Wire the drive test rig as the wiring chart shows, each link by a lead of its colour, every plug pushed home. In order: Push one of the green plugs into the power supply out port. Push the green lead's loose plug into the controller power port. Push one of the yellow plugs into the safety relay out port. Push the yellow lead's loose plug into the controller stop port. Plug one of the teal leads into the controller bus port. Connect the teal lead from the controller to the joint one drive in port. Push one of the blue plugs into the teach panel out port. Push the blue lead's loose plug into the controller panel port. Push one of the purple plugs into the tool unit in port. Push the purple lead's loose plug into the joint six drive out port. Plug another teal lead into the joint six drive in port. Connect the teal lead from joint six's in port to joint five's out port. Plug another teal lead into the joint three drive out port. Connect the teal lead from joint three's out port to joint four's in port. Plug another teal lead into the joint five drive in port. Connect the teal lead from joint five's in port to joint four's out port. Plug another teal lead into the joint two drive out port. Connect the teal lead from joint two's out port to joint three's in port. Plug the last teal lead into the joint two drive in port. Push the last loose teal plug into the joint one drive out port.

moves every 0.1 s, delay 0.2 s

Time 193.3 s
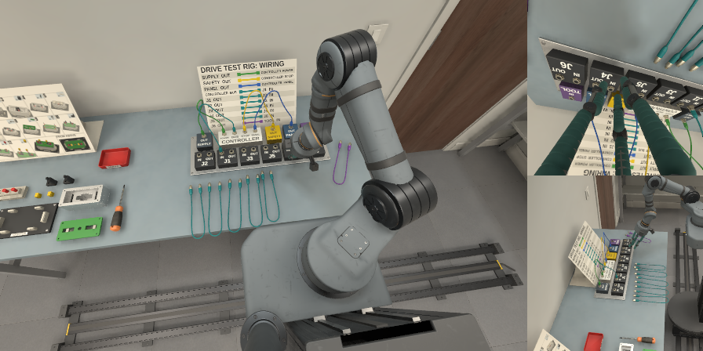C562 R533700383491591541464535414031e540574352 E492562

R557508513507478475500
R557509516508479475500
R554511521508479475500
R551513524507479475500
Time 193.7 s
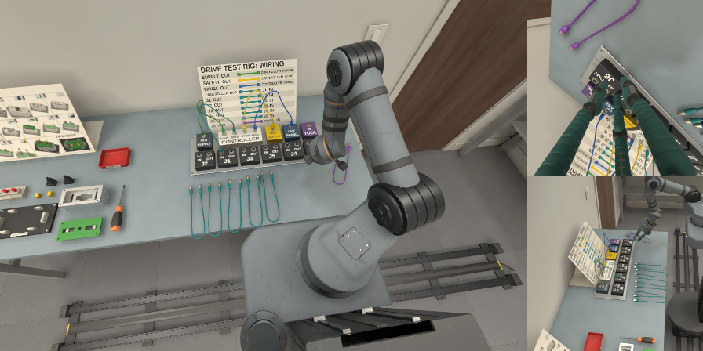C562 R557703385509586551511550414031e548581355 E492562

R545516524507481476500
R536517522507483480500
R525517517505486484500
R515516512504490488500
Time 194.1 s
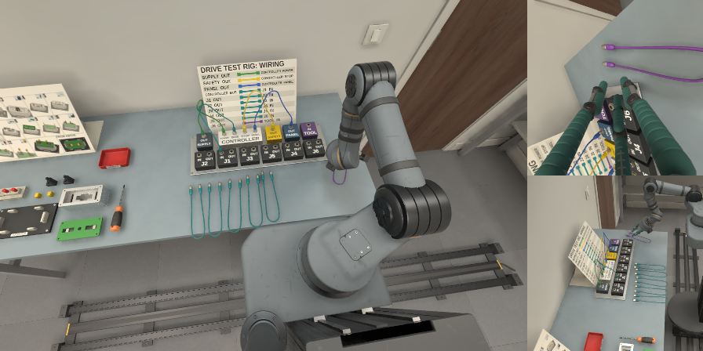C562 R579709394520574564554547430031e563596359 E492562

R507513507503494493500
R502509504502497496500
R500504502
hold
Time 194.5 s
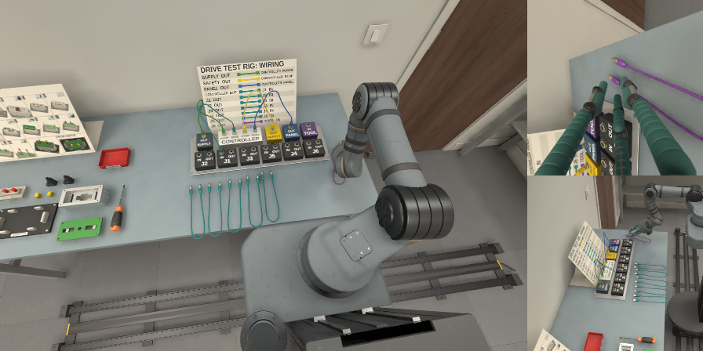C562 R587716399522566572572539443031e571609359 E492562

R500501500
hold
R500501501
R501502507
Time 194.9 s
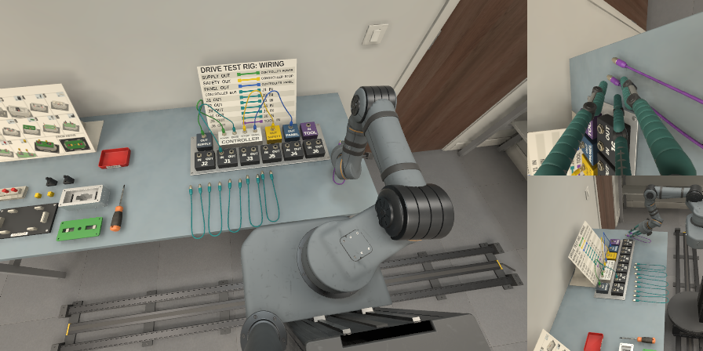C562 R587717400522565573573538444031e570611359 E492562

R503504513501499500500
R504505516
R504505515501499499500
R502504512
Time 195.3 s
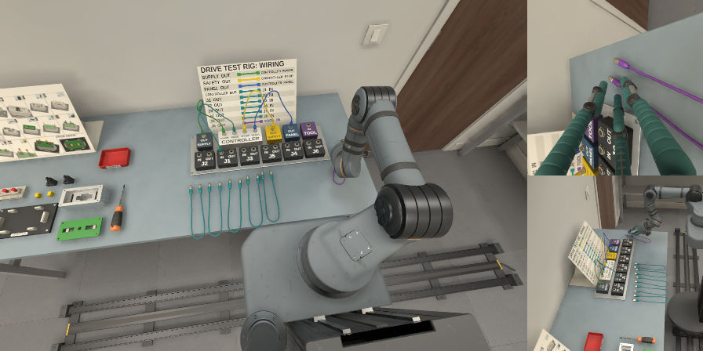C562 R587718403522564573574539444031e572612360 E492562

R502504507
R502505503
R500505501500500500469
R499505500
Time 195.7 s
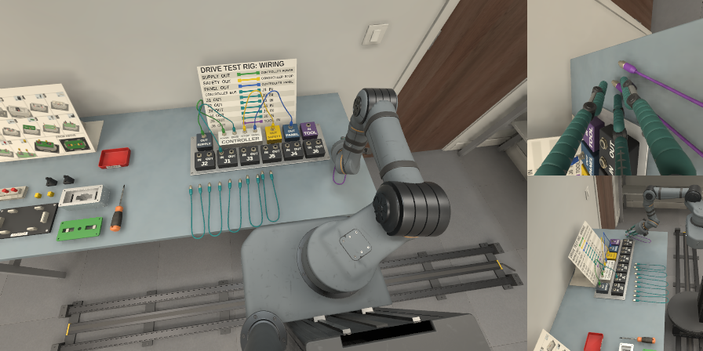C562 R589720408522563574574538445031e573614361 E492562

R500506499
hold
hold
hold
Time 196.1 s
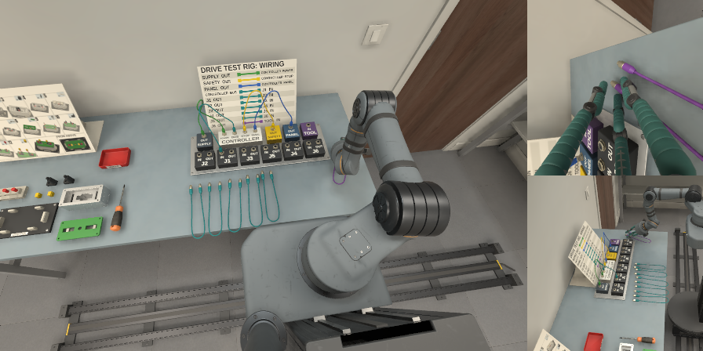C562 R589721409522563575575539446031e574616361 E492562

hold
R503504499
hold
hold
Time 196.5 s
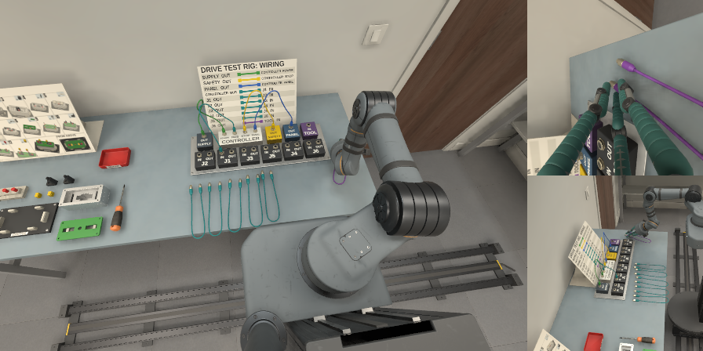C562 R588722409521563575575539446018e574616361 E492562

R501493496497504503500
R499481492494508506500
R493468488492511511500
R490461482490516515500
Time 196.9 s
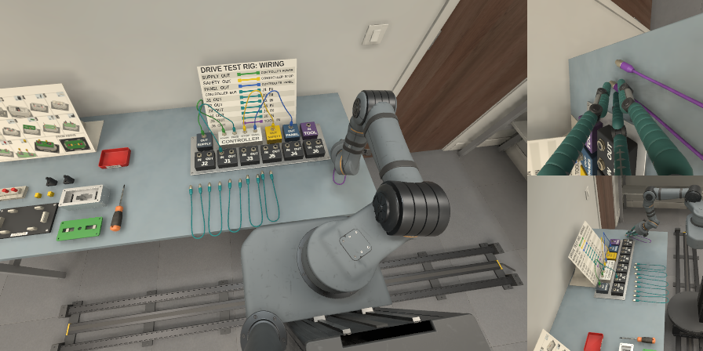C562 R589722408521564574574539445017e573614361 E492562

R487459477487520517500
R484460474486522519500
R483460471486524520500
R483460469487525520500
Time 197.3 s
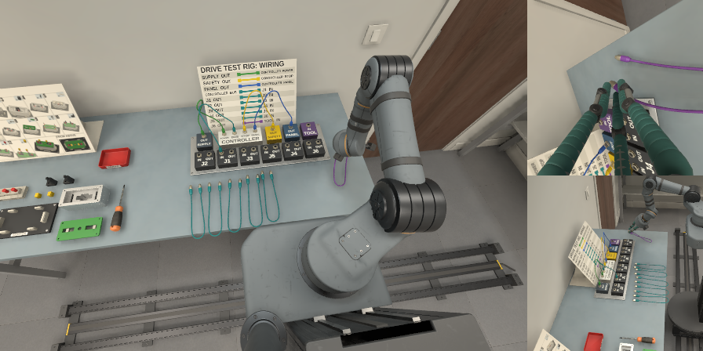C562 R585705401521579557549542424017e569587360 E492562

R482460468489525520500
R481459469490526521500
R481461471490526521500
R481466476491526521500
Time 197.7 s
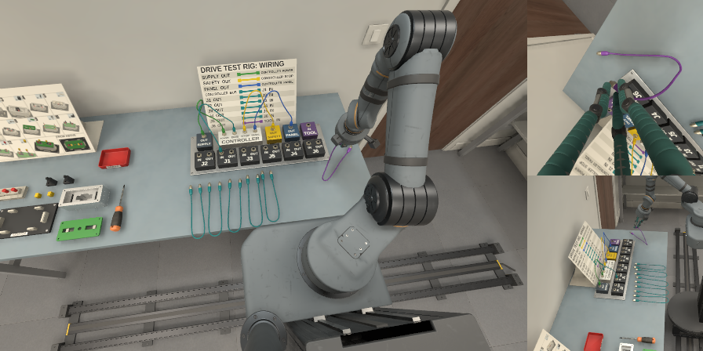C562 R577687388512593535505535406017e568561348 E492562

R483478491494525520500
R485491507495523519500e512501497
R487507526497521518500e513516518
R489520543499520517500
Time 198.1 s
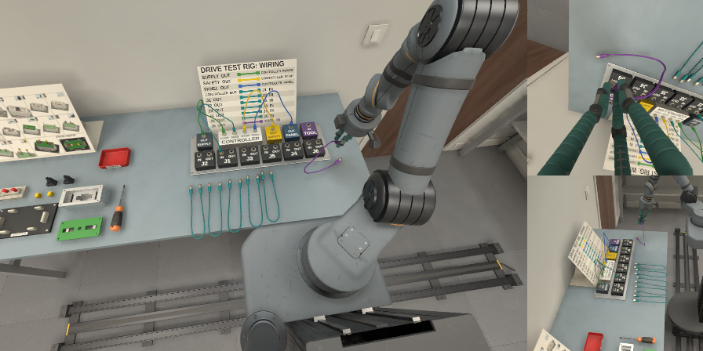C562 R570673379495597523460518410017e572549334 E492562

R490527551500519517500
R491529554501518516500
R492530555502518516500
R491530555502518517500
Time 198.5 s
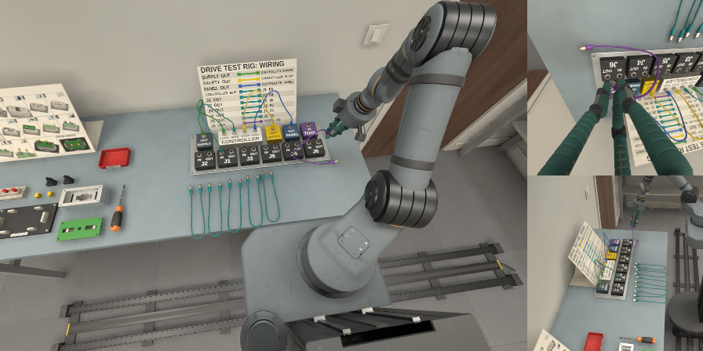C562 R564681393476595522432500427017e577560346 E492562

R490529552502518517500
R490528547503517515500
R490524537503514513500
R491518526503511511500
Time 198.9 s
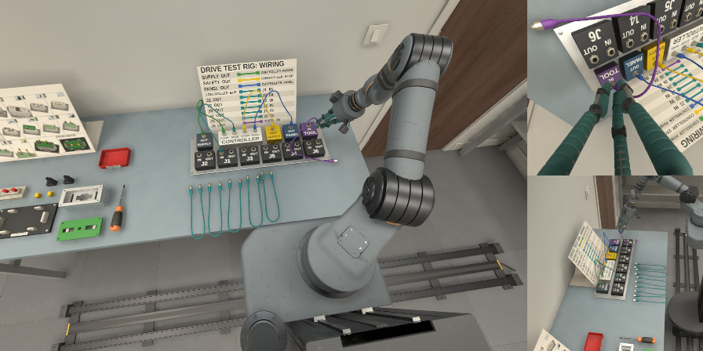C562 R560694416460587530418481447017e582582360 E492562

R493512516502507507500
R496507508501504504500
R498503503
R499501500501501500500
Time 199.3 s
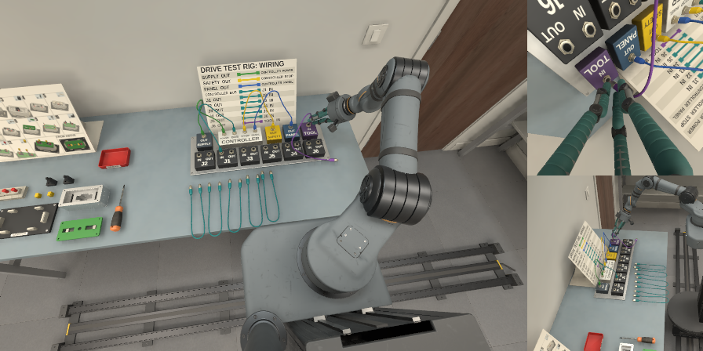C562 R556703428452579539414468459017e583597365 E492562

hold
R500500500
hold
R501504500499500501500
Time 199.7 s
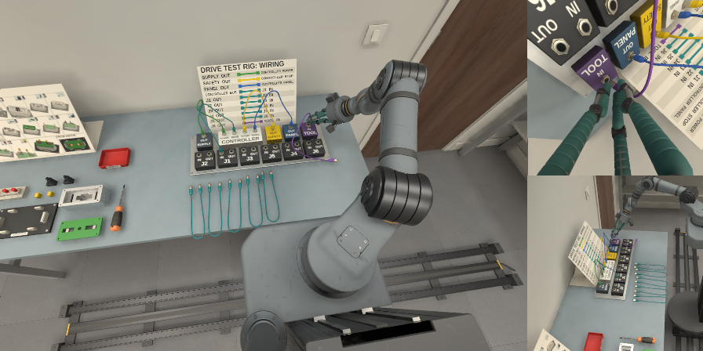C562 R555704429452578541414467461017e583598365 E492562

R502507500499501502500
R502506501
R501504501
R500504500
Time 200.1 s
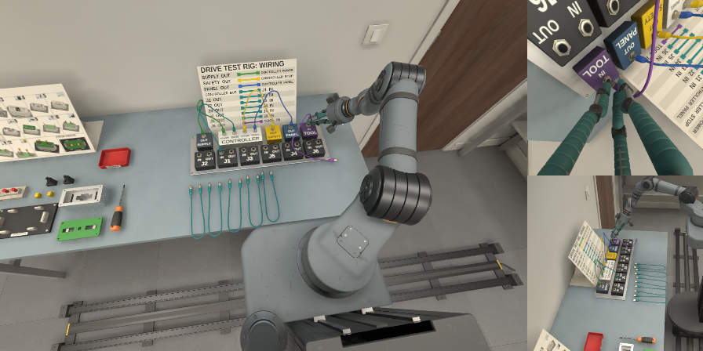C562 R555705429451577540414466462017e584600366 E492562

R500505500
R500507499
R500510498
R499513497498500500500
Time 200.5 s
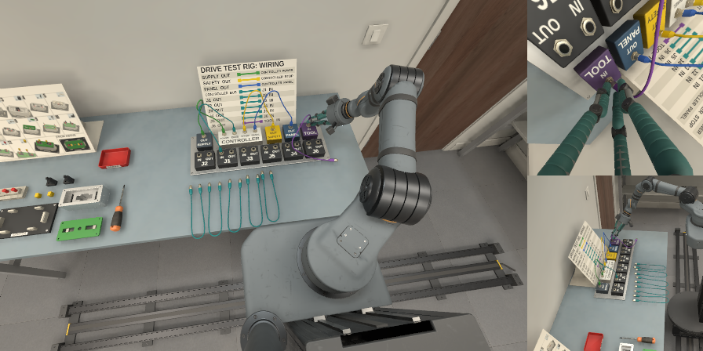C562 R556707430451577541414466462017e584602366 E492562

R499515497
R499514497
R499510497
R499507498498499498500
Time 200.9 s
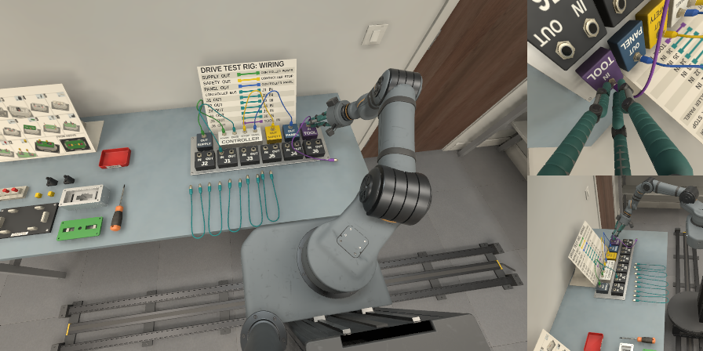C562 R556709430450576541415464462017e585605366 E492562

R499503499499499498500
R500503500
hold
hold
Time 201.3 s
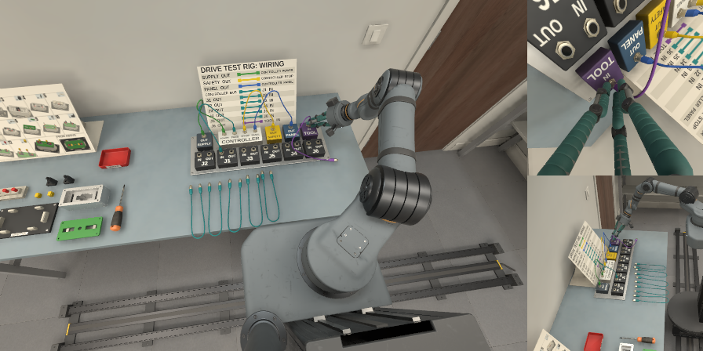C562 R556709430450576541415465462017e584604366 E492562

R500501500
R500500500500500499511
hold
hold
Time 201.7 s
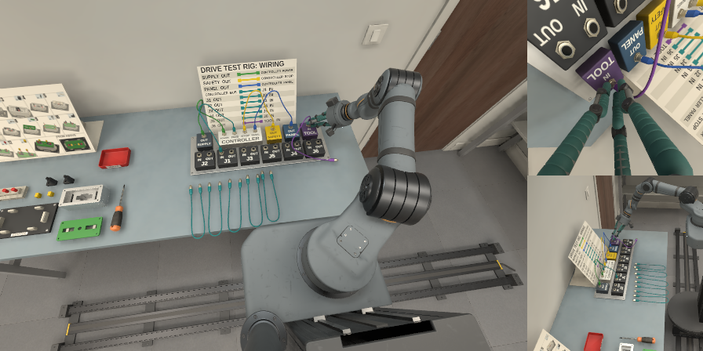C562 R556709430450577541415465461017e584604366 E492562

hold
R501499500500500499506
R505492495500499497500
R510484489499497494500
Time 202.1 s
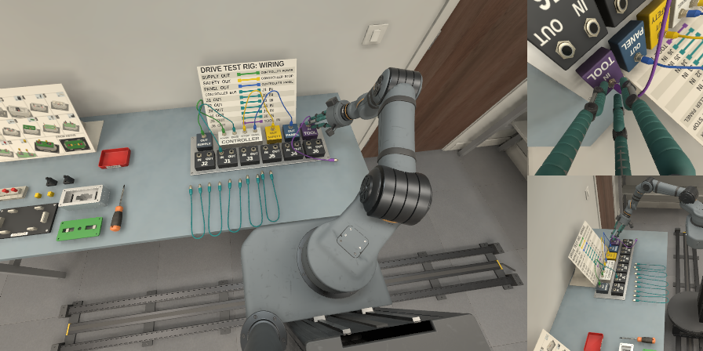C562 R556709429451577541414466461028e584604366 E492562

R514475482499494489500
R516469477499491483500
R515469473499489477500
R514474470498487473500
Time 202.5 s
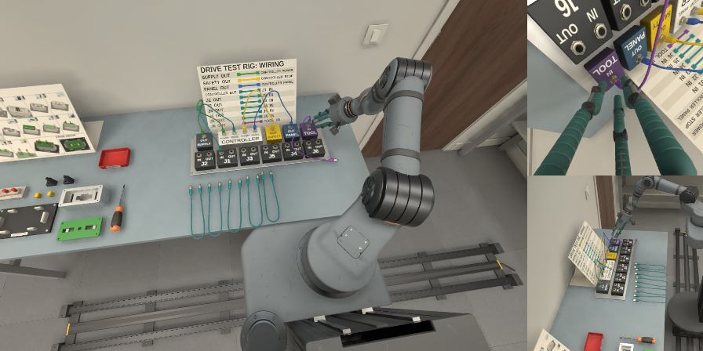C562 R560702425457582539413474458034e584593363 E492562

R512482467497485470500
R510491467497484469500
R509500466497483469500
R508508465496482470500
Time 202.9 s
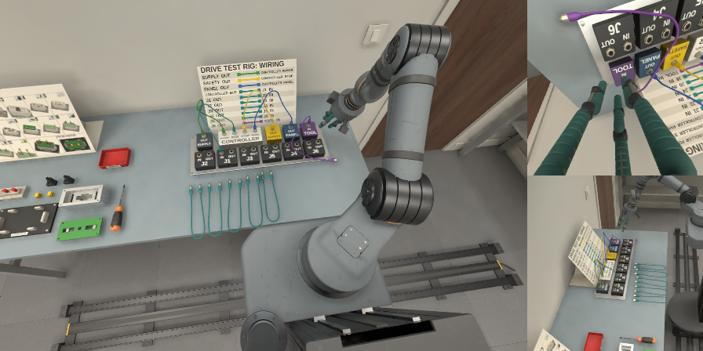C562 R567691413485594532419507442034e574571358 E492562

R507512465494481471500
R507515466493481471500
R507517469493479472500e458524519
R507520473492478474500
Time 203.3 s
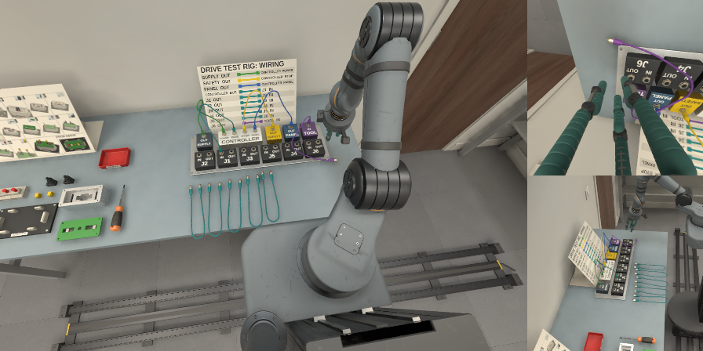C562 R570692398518594529448534422034e557565361 E492562

R507523479492479477500
R505525485493480480500
R504524491494483485500
R504520496496487490500
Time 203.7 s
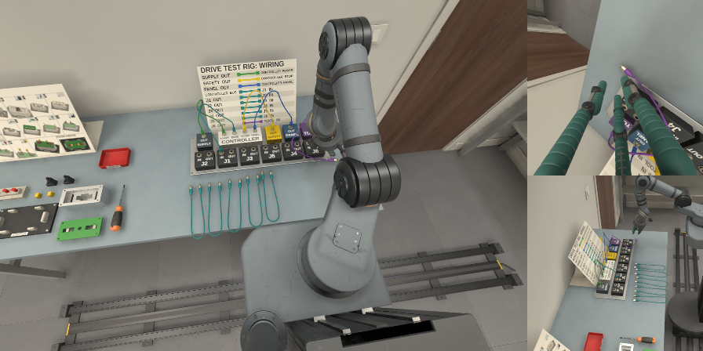C562 R573701387543585530489538408034e541578370 E492562

R503515499497492494500
R502510500498496496500
R500505501499498498500
hold
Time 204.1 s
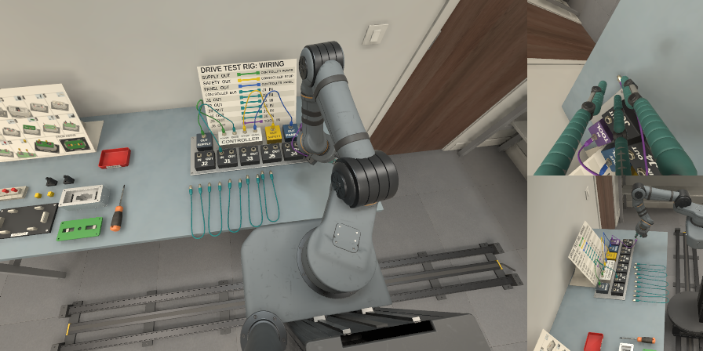C562 R575709385550580534514531406034e534593374 E492562

R500500499
hold
R500499500501500501491
R498494499502503502500
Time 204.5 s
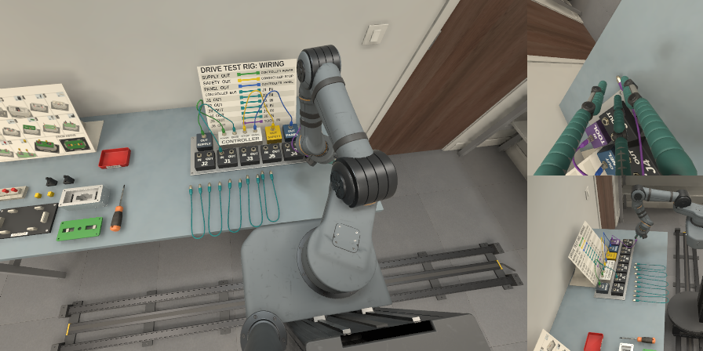C562 R575711385551579534516530406034e534595374 E492562

R496489497504506504500
R493489497507510507500
R492492497509514510500
R491498498511517513500
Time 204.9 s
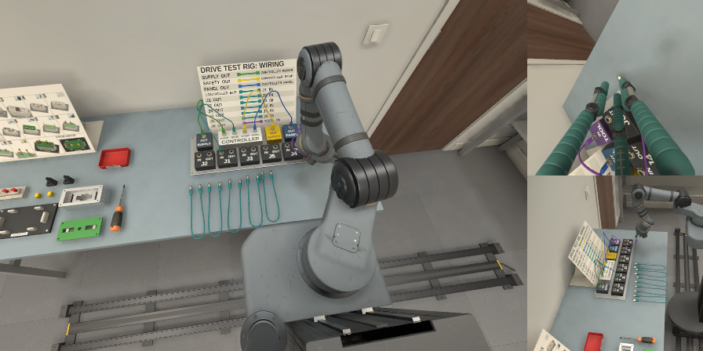C562 R574709384550579534512533406025e534592373 E492562

R492504499512519514500
R494510501511519513500
R496514502509516512500
R498515502507512509500
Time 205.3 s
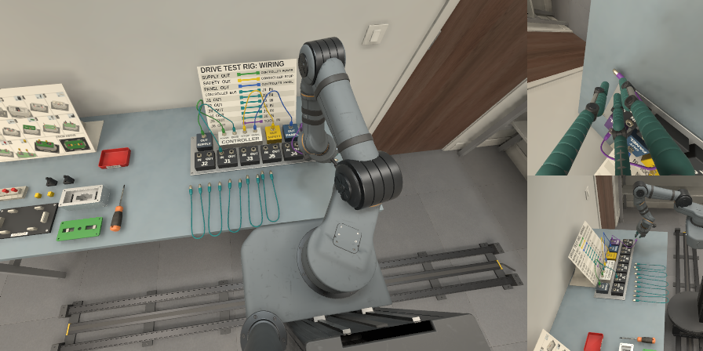C562 R570707383544582536481548414025e534588371 E492562

R500514501505508507500
R501511501503505505500
R501508501
R500504501500501501500
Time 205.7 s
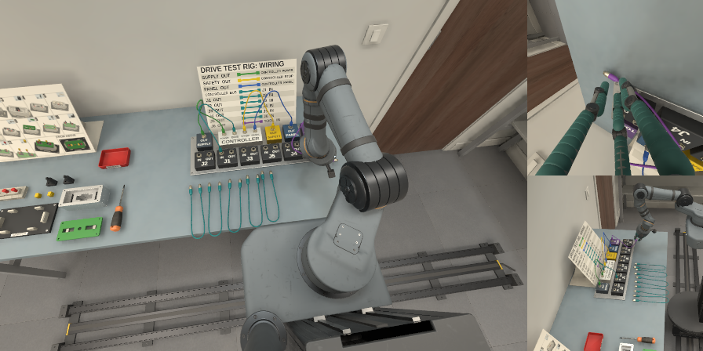C562 R569712384540584537459552425025e536594371 E492562

hold
hold
R500491498499496498509
R499483497497492495500
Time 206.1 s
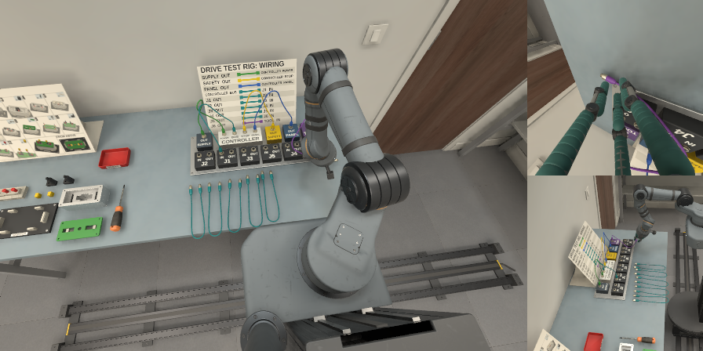C562 R569715384538585537454552428025e538595371 E492562

R500479498494486492500
R503478499492482489500
R507482500491478486500
R510489501490476485500
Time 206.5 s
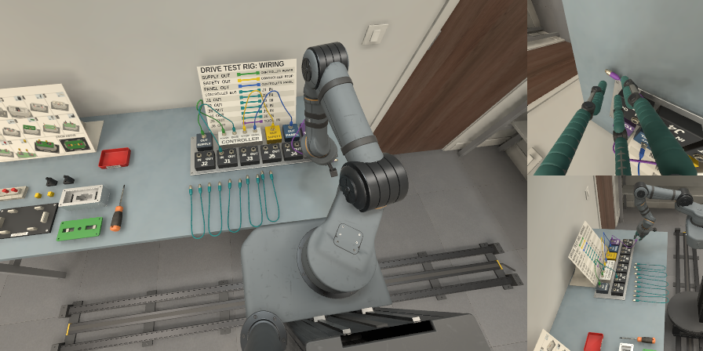C562 R569709384539584538467551421034e536590370 E492562

R511498501490477485500
R510506502491479487500
R508512503493484490500
R506515504496489493500
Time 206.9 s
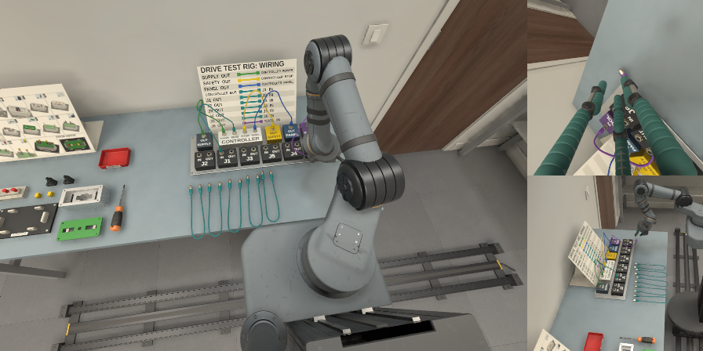C562 R573704384542581540503543410034e537587371 E492562

R504512503497493496500
R502508501498496498500
R500504501
hold
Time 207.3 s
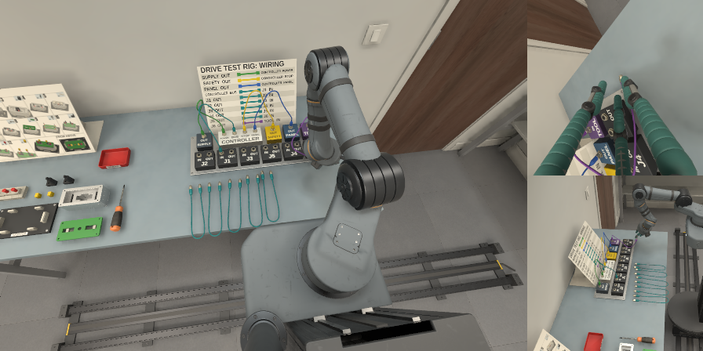C562 R576709385545579542529531410034e539595373 E492562

R500500500
hold
R500499499500501500496
R498492498501505502500
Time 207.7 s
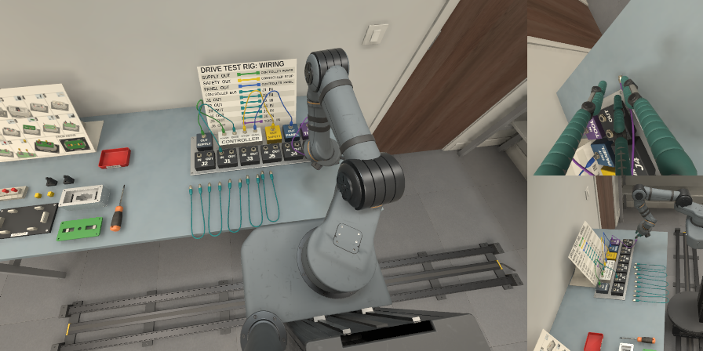C562 R576710385544579542531531410034e539596373 E492562

R497484497501510506500
R497480497501516510500
R499479498502521513500
R500481500503525516500
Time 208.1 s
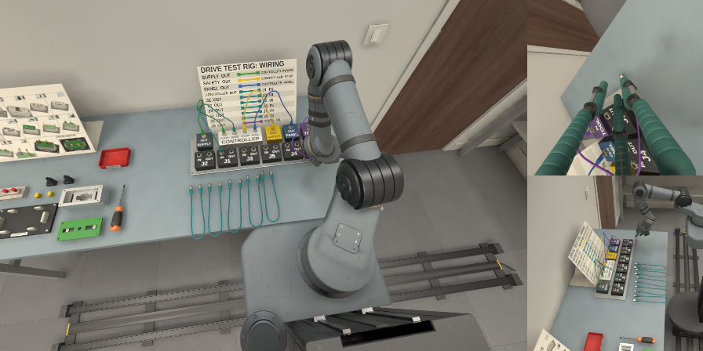C562 R575706384544581538519533408030e539591372 E492562

R500484502502527519500
R501485503502527521500
R502485503503527522500
R503485502503527523500
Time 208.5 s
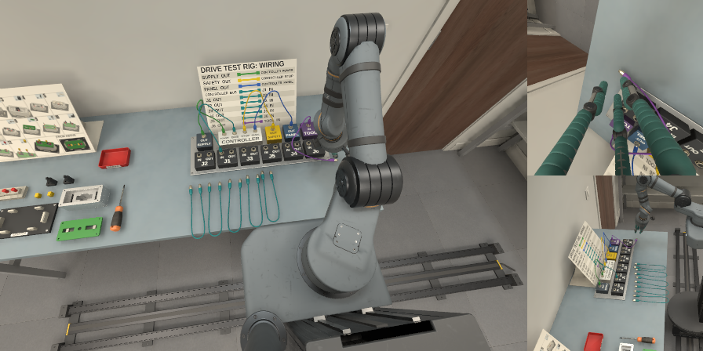C562 R575698385534590526474536410030e548573367 E492562

R503485502502525524500
R503486503502524525500
R503488505502523526500
R502491506502521527500e549511460
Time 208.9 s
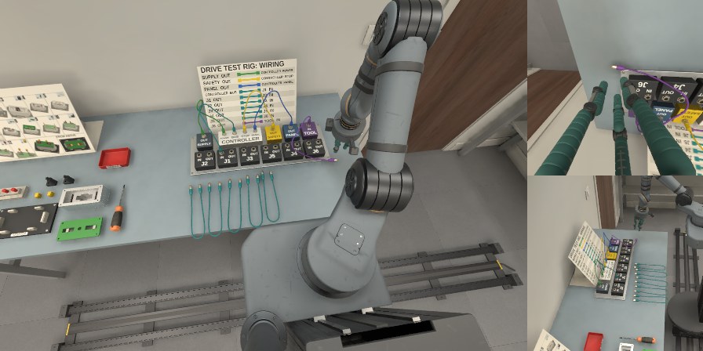C562 R576691385511597520431522431030e565562357 E492562

R499495509502519527500e543516471
R496502513503516524500
R496509512503512519500
R498512507502507513500
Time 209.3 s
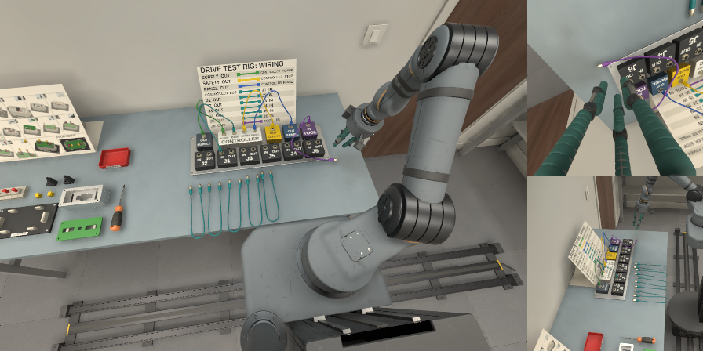C562 R576688389481595524410493456030e583565343 E492562

R500511503502504507500
hold
R500502500
R500501500
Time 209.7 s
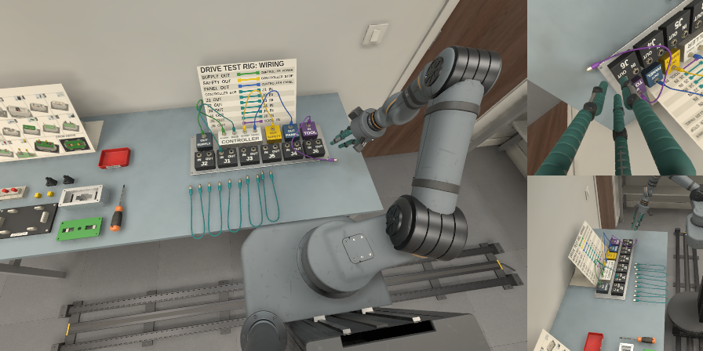C562 R575693391469591528408479466030e591574341 E492562

hold
R500499500500499500495
R500491497499497495500
R498483494498495488500
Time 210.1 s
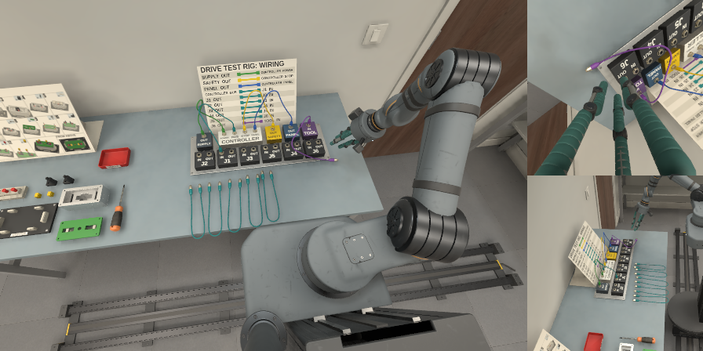C562 R575693391469591528409480465030e591575340 E492562

R494484491498492482500
R490491488498488476500
R488506488498486472500
R486522491499485471500
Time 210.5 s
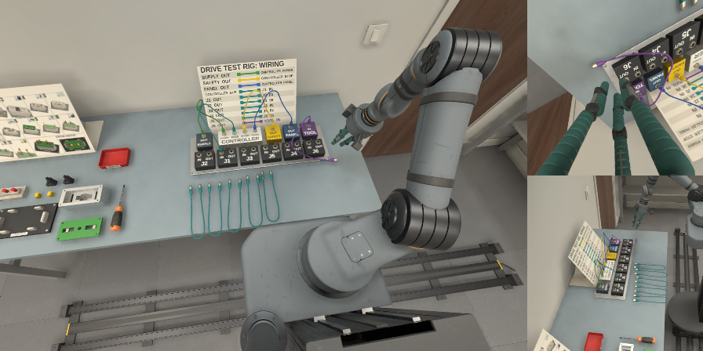C562 R574687388485596524410497456025e584566341 E492562

R488534493501484471500
R493539494502485472500
R498538496503486476500
R500535499503488481500e454551516
